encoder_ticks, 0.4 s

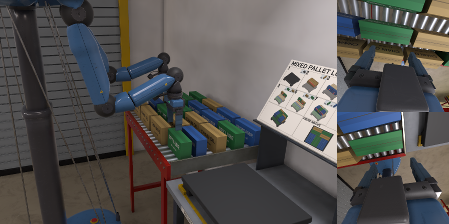R joints -1 6 109 0 -115 0, 459 -211 184, 0 0 -100, 0 -100 0, 94. L joints -1 20 89 0 -109 1, 552 204 184, 0 0 -100, 0 -100 0, 94. Torso joints 819. Base. Camera 8 -1355 687, 33 88 -34, 94 -34 1
2041,2119,3285,2047,741,2053,94,2031,2280,3061,2048,803,2065,94,819,0,0,2048

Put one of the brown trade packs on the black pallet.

2036,2116,3291,2045,739,2058,94,2036,2277,3066,2050,802,2061,94,819,56,-88,2109
